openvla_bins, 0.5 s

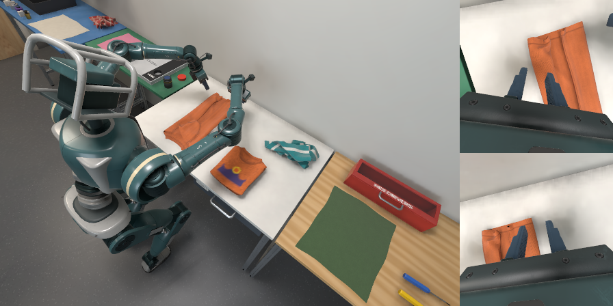R 57 -290 1234, 12 14 98, 80 57 -18, 34. L -131 -365 1239, 25 43 87, 44 75 -50, 34. Base. Camera 1690, 9 -60 -80

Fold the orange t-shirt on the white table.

133 130 127 128 128 128 79 149 119 154 133 111 80 78 128 128 128
